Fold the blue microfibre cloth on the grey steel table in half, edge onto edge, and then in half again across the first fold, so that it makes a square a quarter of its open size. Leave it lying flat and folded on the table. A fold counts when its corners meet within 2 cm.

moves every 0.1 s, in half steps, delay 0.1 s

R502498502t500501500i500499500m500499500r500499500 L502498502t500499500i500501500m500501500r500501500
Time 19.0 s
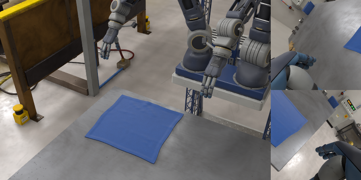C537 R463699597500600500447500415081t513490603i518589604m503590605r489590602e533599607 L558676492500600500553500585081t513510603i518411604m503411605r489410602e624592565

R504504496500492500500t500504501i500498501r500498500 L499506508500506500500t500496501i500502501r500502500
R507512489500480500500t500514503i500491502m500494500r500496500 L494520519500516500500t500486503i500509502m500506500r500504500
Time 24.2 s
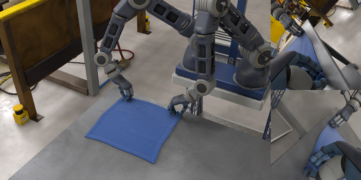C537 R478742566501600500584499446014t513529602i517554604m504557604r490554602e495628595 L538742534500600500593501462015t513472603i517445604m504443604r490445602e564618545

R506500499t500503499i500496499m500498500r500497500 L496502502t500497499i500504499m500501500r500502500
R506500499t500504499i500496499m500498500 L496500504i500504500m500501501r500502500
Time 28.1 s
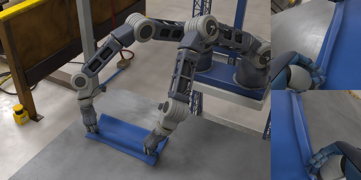C537 R449735504512597523515521403002t511534603i517548605m504550605r490544602e497647557 L507735473512597523587479544002t511466603i517453605m504450605r490455602e554638530

hold
hold
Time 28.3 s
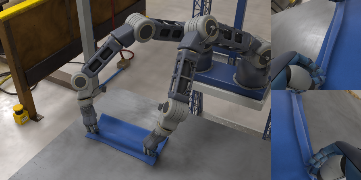C537 R449735504512597523515521403002t511534603i517548605m504550605r490544602e497647557 L507735473511597523587479545002t511466603i517453605m504450605r490455602e554638530

Rt502500500i500499500m500501500r499505500 L502498500t502500500i501500500m500499500r499496501
Rt502489502i500508501m500508501r500510500 Lt502510501i501491500m500492500r500489501
Rt502483502i500514501m500512501r500519500 Lt501517502i500485501m500488501r500486500
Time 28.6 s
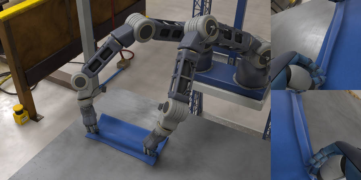C537 R449735504512597523515521403003t511534603i517548605m504550605r490545602e497647557 L506735473511597523587479544003t511466603i517452605m504449605r490455602e554638530

Rt501484501i500514500m500511500r500514500 Lt500516501i500486500m500490500
Rr500509500 Li500492500m500494500r500491499
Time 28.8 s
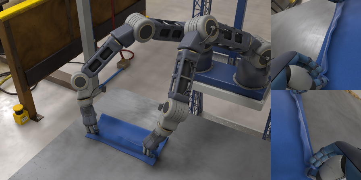C537 R448735504512597523515521403018t513525604i517555606m504557606r489554602e497647557 L507735473511597523587479545018t513474604i518445605m504443605r489446603e554638530

Ri500503500 Lr500494500
Lr500496500
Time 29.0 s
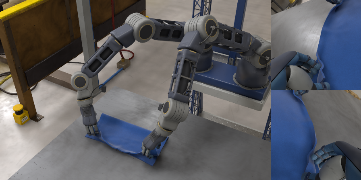C537 R448735504512597523515521403033t513517604i517563605m504563605r489562602e497647557 L507735473511597523587479545033t512483604i518437605m504438605r490440602e554638530

R502494500r500501500 L502494502
R502476500 L502474502
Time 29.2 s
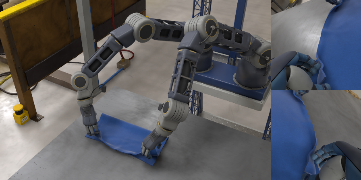C537 R449735504512597523515521403035t513516604i517563606m504564605r489563602e497647557 L507735473511597523587479545035t512484604i518437605m504437605r490437602e554638530

R502452504 L504452504e504480518
R502426518498506502500 L513426511496494500500
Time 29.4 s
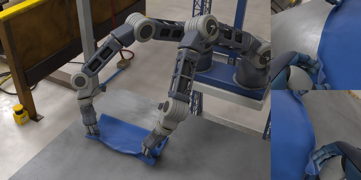C537 R449734504512597523515521403035t513515604i517563606m504564605r489563602e497646557 L507734473511597523587479545035t512484604i518437605m504437605r489436602e554636531

R500414534496514504500 L525412521492486501500
R499424557493524509500e535416540 L542424533488478499500
